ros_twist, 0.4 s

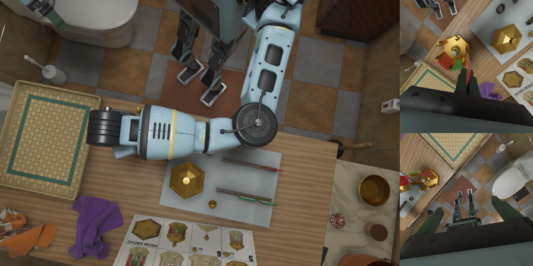R 414 -122 429, 0 0 -100, 0 -100 0, 110. L 508 192 250, -1 0 -100, 46 89 0, 3. Base. Camera 431 386 1028, -9 -8 -99, -68 73 0

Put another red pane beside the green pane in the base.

right_twist: {linear: {x: 0.000, y: 0.000, z: 0.000}, angular: {x: 0.00, y: 0.00, z: 0.00}}
right_gripper: {position: 0.110}
left_twist: {linear: {x: 0.000, y: -0.001, z: -0.018}, angular: {x: -0.02, y: -0.02, z: 0.00}}
left_gripper: {position: 0.000}
cmd_vel: {linear: {x: 0.000, y: 0.000}, angular: {z: 0.000}}
